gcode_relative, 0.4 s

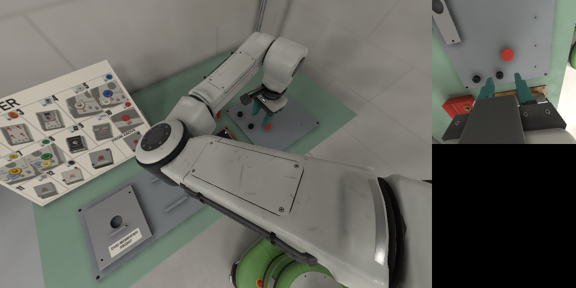R 677 -163 75, -1 0 -100, -100 1 1, 46. Base. Head -34 64. Camera 493 160 542, 36 -25 -90, -57 -82 0

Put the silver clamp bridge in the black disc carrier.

G91 G1 X42.3 Y-67.6 Z-3.0
